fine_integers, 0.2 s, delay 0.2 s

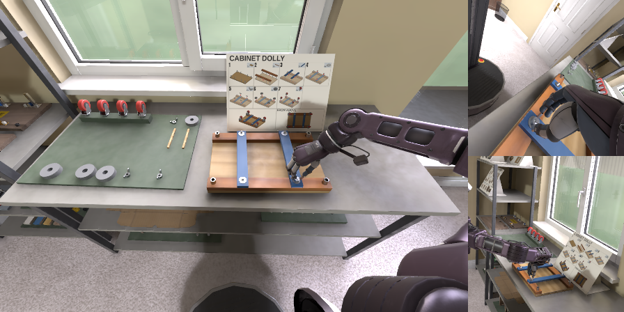R 397 -303 86, 1 0 -100, 15 99 0, 19, tips 13 24 104, 20 56 106, 6 55 105, -8 34 56, -18 33 50. Base. Head -15 49. Camera 126 -23 554, 63 -17 -75, -26 -97 0
39747,-30252,8625,2385,31264,-14,1942,1304,2355,10428,1952,5582,10553,561,5532,10491,-828,3391,5565,-1765,3304,4996,0,0,0,-2614,8539

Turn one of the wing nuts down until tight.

39791,-30150,8522,-8748,30124,18,1951,1306,2365,10426,1949,5526,10505,561,5450,10497,-831,3405,5509,-1779,3309,4978,-3,12,0,-2593,8542
